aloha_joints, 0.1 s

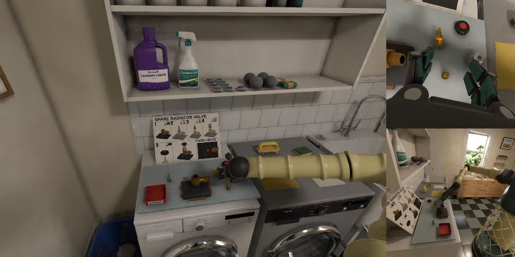R joints 140 88 20 126 37 64 86, 624 -567 108, 55 -34 -77, -53 -85 0, 72. Torso joints 735. Camera 128 -53 760, 75 -46 -49, -52 -85 0
[2.436, 1.529, 0.356, 2.192, 0.650, 1.123, 1.504, 0.65, 0.735]

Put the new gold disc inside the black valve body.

[2.437, 1.527, 0.356, 2.194, 0.652, 1.128, 1.506, 0.63, 0.735]
